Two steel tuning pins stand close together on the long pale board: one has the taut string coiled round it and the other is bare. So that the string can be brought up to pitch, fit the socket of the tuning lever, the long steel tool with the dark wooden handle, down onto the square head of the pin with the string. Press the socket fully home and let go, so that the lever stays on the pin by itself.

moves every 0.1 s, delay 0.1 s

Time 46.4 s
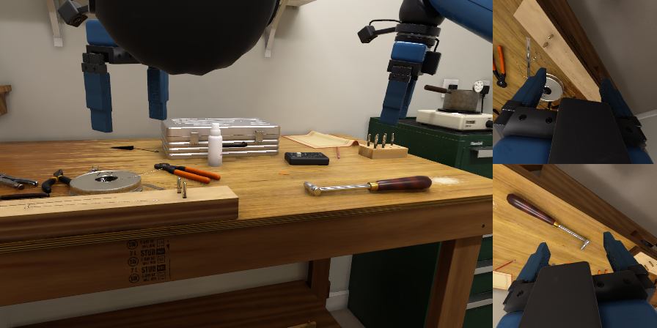C516 R569521411491599509449503414094e599491336 L461522373498600507453505412094e493491301

hold
R500500500501497500500 L500500500500499499500
R501501501502491499500 L500499501500497498500
R501502502503484498500 L500499502500495498500
R501503503505477498500 L500500503500494497500
R502504503506472497500 L501500504500491495500
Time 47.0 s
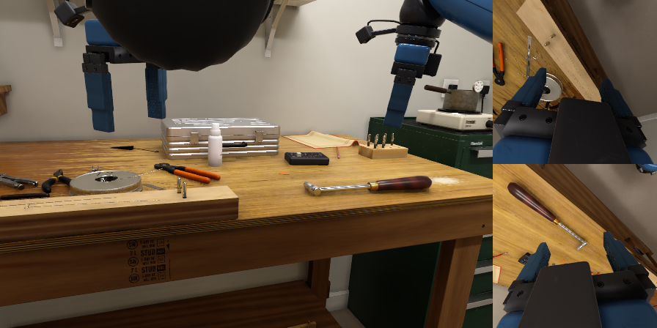C516 R569522412491599511465507406094e599491335 L461522374500600507458506409094e492490301

R503505503507469496500 L501499505500489493500
R502505503508468496500 L500498506500487492500
R502505504508468495460 L500498507499486492500
R502505504507468494460 L500499507499485491500
R502506503507468494460 L500499507499485491500
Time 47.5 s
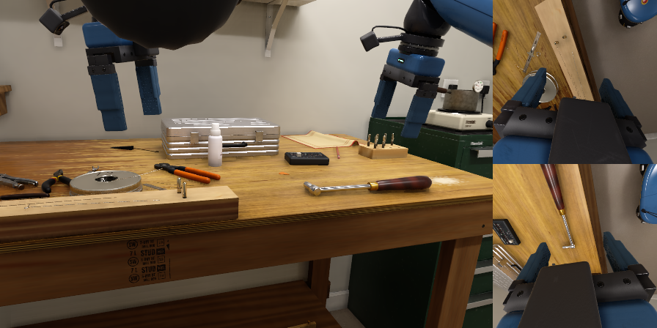C516 R570525414490598519525521406094e601493332 L461521378512599508482510402094e489487304

R502506504508468494460 L500499507498485491500
R503506504508468493460 L501498507497485491500
R503506503507468492500 L501498507497485491500
R502506503508468491500 L500498507498485491500
R502507504508469491500 L500499507497484491500
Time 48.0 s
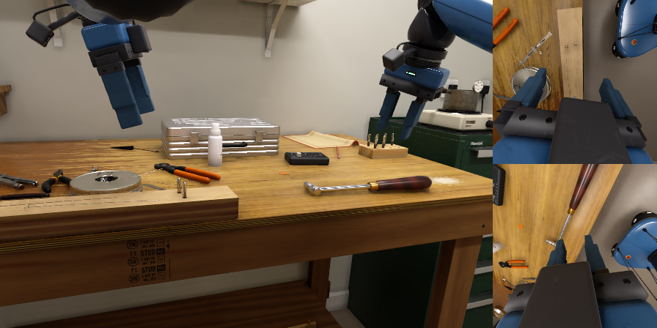C516 R572528416489596527578525442035e602495329 L461521382527596509513506401094e484483308

R502507503508469491500 L500499507496485491500
R502507503508469490500 L500499507496485491500
R502507504508469489500 L500498507496485491500
R502507504508469489500 L501498507496486491500
R503507503508470488500 L501498507496486491500
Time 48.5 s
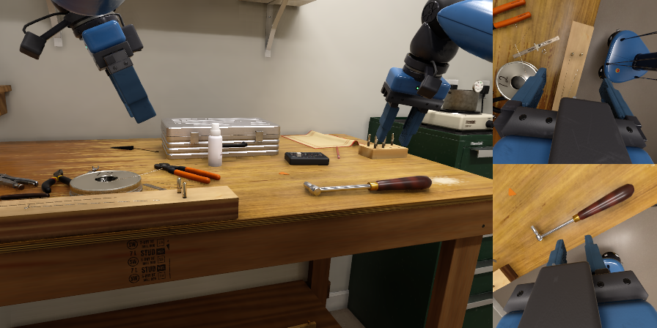C516 R573533419488593535599510507035e604497324 L461520386542590513544493410094e479478311

R502507503508470488500 L500498506495485491500
R502508503508470488500 L499498506494485491500
R502508503508470487500 L500498507494486491500
R502508504508470486500 L501498507494487491500
R502508504508470486500 L500497507495487491500
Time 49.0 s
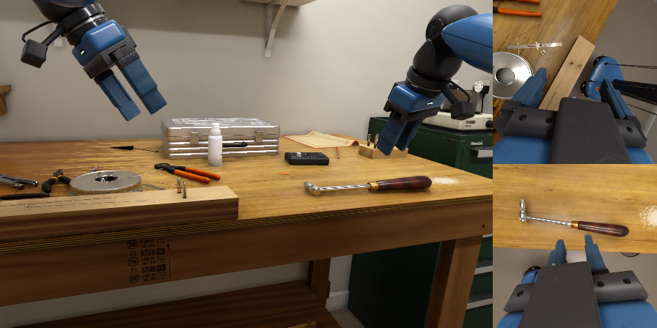C516 R574537421488590542582485556035e605499321 L461519390552584516562476426094e475474313

R503508504508471485500 L500498506495487491500
R503508503508471485500 L500498506494488491500
R502509503508471485500 L499498505495489492500
R502509503508472484500 L500498504496491494500
R502508503508474484500 L500499504496492495500
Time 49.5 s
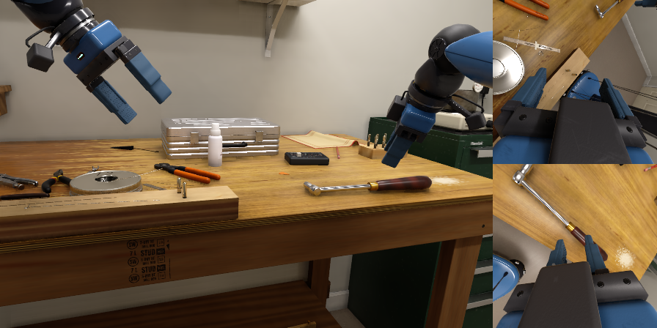C516 R575542423487586549532457584035e606500319 L461518393561576522572458445094e471469315

R502507503507476486500 L500499504496493495500
R502506502506480488500 L500499502497495496500
R502505502505485491500 L500499502498496497500
R501504501503490494500 L500499501498497498500
R501501500502494496500
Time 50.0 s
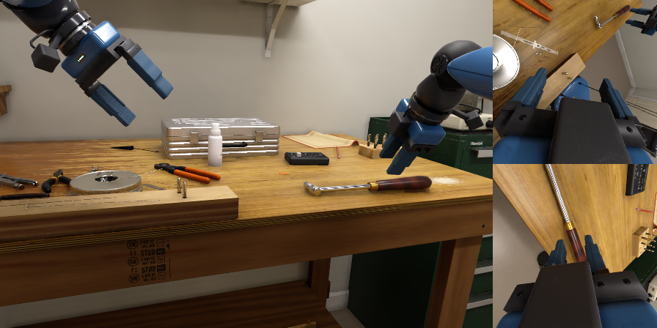C516 R576546424487583554488445582035e607501316 L461518395565572524574449455094e470467316

R500500500 L500500500500500499500
hold
hold
R500500501
R499505503498501499500
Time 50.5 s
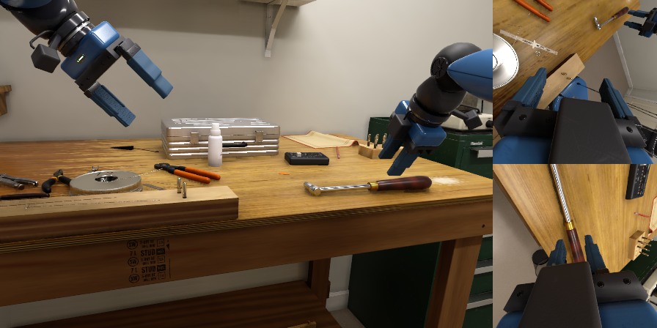C516 R576546425487583555483444581035e607501316 L461518395565572524573448456094e469466316

R498511506496501498500
R498515508494501498500
R498517509492501497500
R498517507492500496500
R499515505494500497500
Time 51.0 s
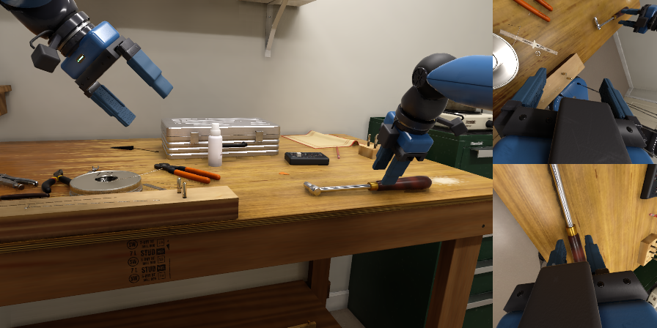C516 R574555429493589545482455587035e603496327 L461518395565572524573448456094e469466316

R500512504
R500509504499500500493
R500506503
R500504502
R500503502
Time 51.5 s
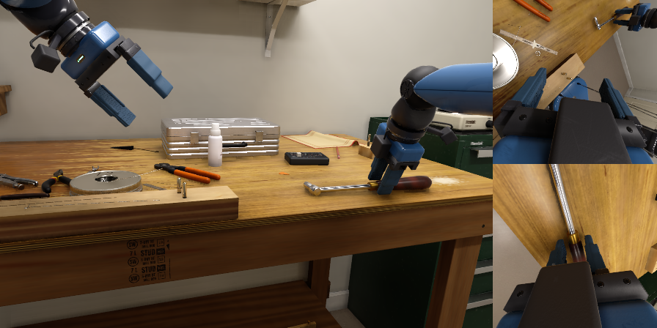C516 R574560431493591542481458589035e602494331 L461518395565572524573448456094e469466316

R500503502
hold
R500501500500501500472
hold
hold
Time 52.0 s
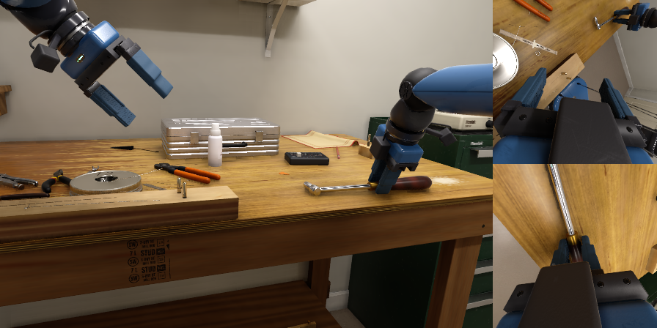C516 R574560431494591542482458589025e602494332 L461518395565572524573448456094e469466316

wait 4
R500502500
hold
hold
R500496498
R499489496
R496479495501501502500
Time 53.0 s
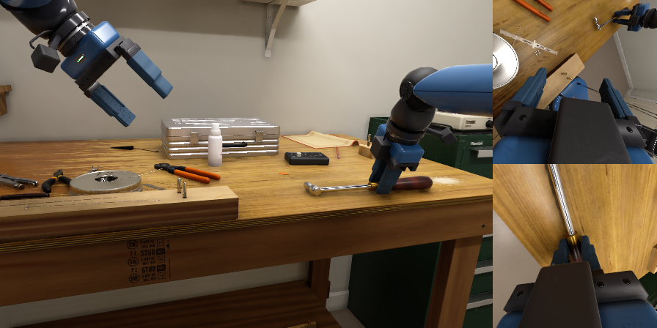C516 R574559431494591541482458589025e602494331 L461518395565572524573448456094e469466316

R493474490501504505500
R487470483501508509500
R481469480501510513500
R474472477500512517500
R469475476498513518500
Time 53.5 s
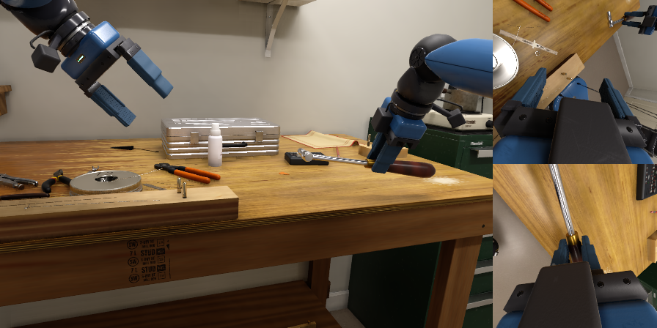C516 R567545423484588544502456590025e604498323 L461518395565572524573448456094e469466316

R465479475497514518500
R463481475497514519500
R462483474496513519500
R462485474494512519500
R462486474493512519500
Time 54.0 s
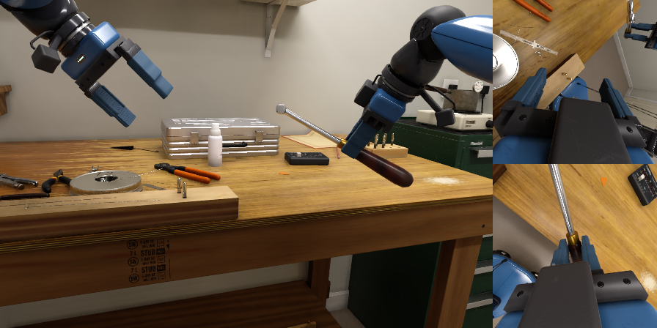C516 R546534407463582543542473587025e604502312 L461518395565572524573448456094e469466316

R461487475492512518500
R460489475491512518500
R460490475491511518500
R461490475490511518500
R461491475488511518500
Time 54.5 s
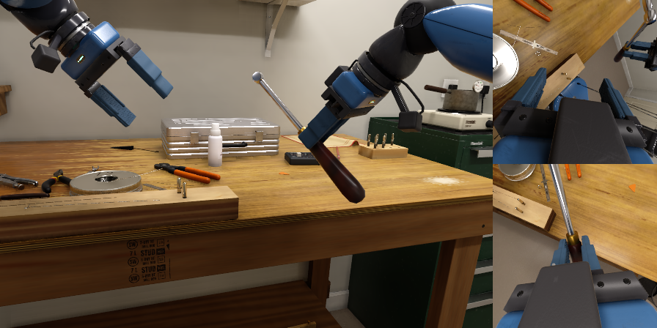C516 R524528393446574540565507575025e603503307 L461518395565572524573448456094e469466316

R461492475487510517500
R462493475487509516500
R462493476486509516500
R462493477485509516500
R462494478484509516500
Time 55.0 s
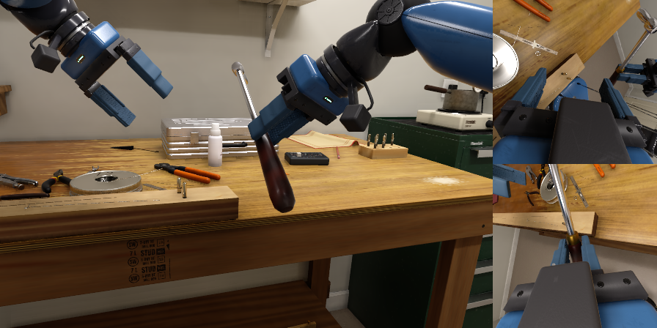C516 R504525380432565534570543557025e600502305 L461518395565572524573448456094e469466316

R463495478484509516500
R464496478483508515500
R464496478482507514500
R465497479481507514500
R467498481481507514500
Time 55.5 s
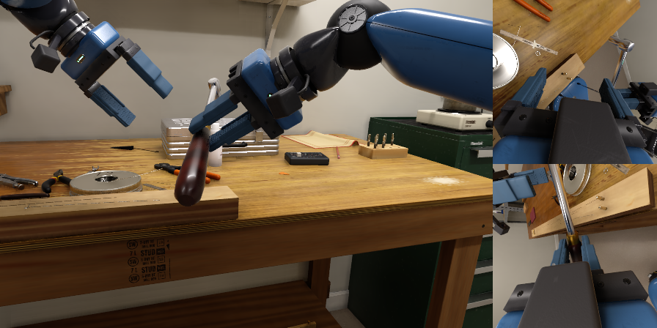C516 R484524367420555525560576525025e595501305 L461518395565572524573448456094e469466316

R470501482481506512500
R473501484481506511500
R478502487483505510500
R483504490485504509500
R488505493488503507500
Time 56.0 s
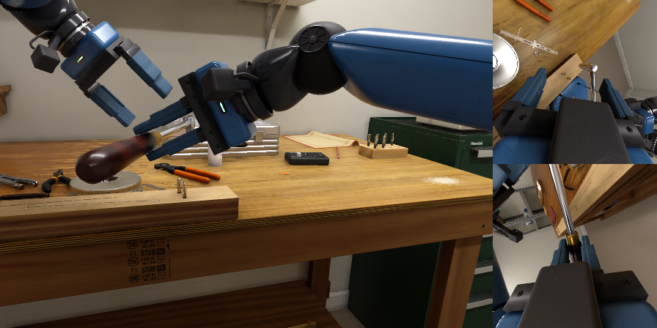C516 R469525358412545517544589489025e589500306 L461518395565572524573448456094e469466316

R492506495491502505500
R495506497
R497506498499500501500
R499504499
hold
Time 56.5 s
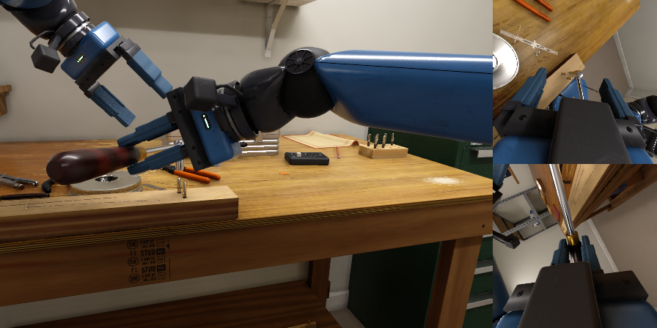C516 R465529356410542514538590478025e587499307 L461518395565572524573448456094e469466316

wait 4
R501498499
hold
hold
hold
R500502499500500501500
R499505499
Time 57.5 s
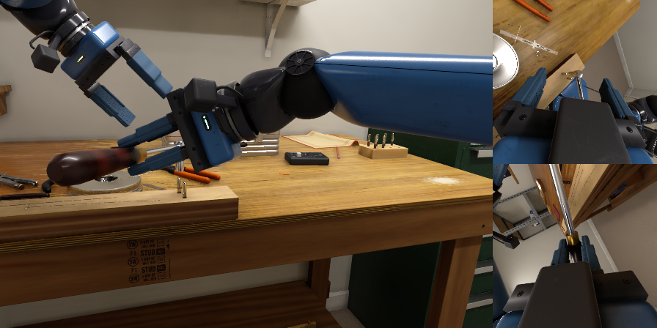C516 R465529356410542514538590478025e587499307 L461518395565572524573448456094e469466316

R499506499
R500505499
R500504499
R500502499
R501501499
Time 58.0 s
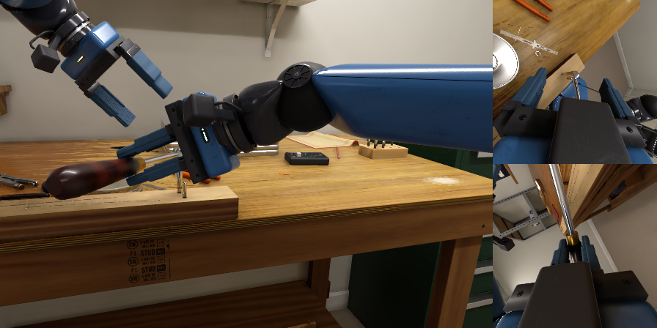C516 R464533356410541515538590478025e586498307 L461518395565572524573448456094e469466316

hold
hold
hold
R502500500
hold
hold
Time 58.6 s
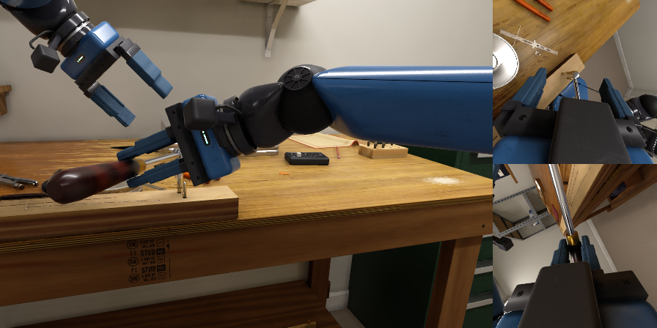C516 R465533356410541514538590479025e586498307 L461518395565572524573448456094e469466316

R501498500
hold
hold
R500499499
hold
hold
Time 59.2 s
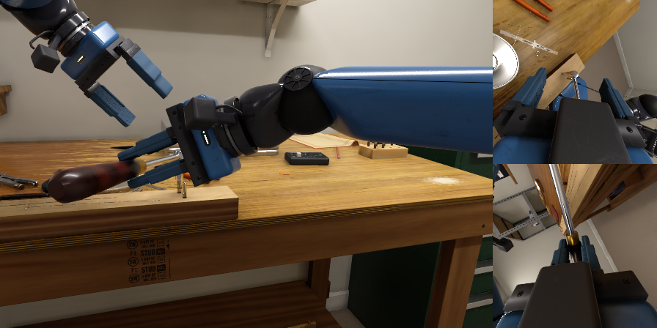C516 R465533356410541515538590478025e586498307 L461518395565572524573448456094e469466316

hold
R500502499500500501500
R501505499
R501505499
R501504499
R501504499
